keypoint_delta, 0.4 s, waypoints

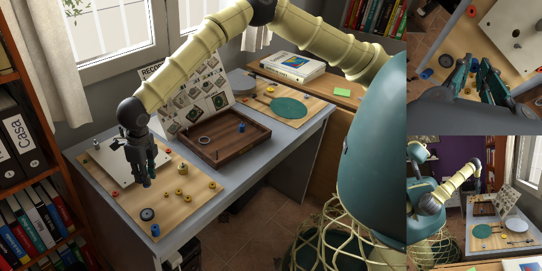R -186 642 632, -1 100 1, 32 0 95, 20. Base. Camera 734, -1 61 79, 100 1 0

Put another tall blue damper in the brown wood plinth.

R621480577507501523495500485 B500500500
